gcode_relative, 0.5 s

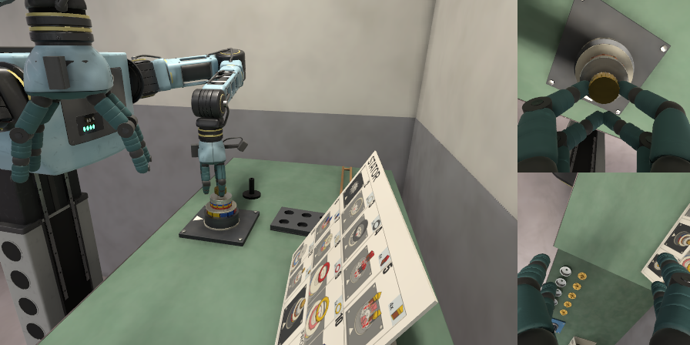R 341 -304 321, 0 0 -100, 88 47 0, 112, tips 19 -66 131, 19 66 131, -19 66 131, -19 -66 131. L 331 112 109, 0 0 -100, 47 -89 0, 25, tips 19 21 130, 19 -20 131, -19 -6 126, -19 5 126. Base. Camera 640 -625 451, -23 91 -35, 97 25 0

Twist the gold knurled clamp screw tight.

T2 G91 G1 X9.6 Y-9.4 Z0.7 A0.1 B-0.2 C42.2 S40.0
T2 M100 (thumb) 0.1 20.9 5.3
T2 M100 (index) 0.0 -25.9 7.9
T2 M100 (middle) 0.0 -25.4 8.6
T2 M100 (ring) 0.0 26.0 8.6
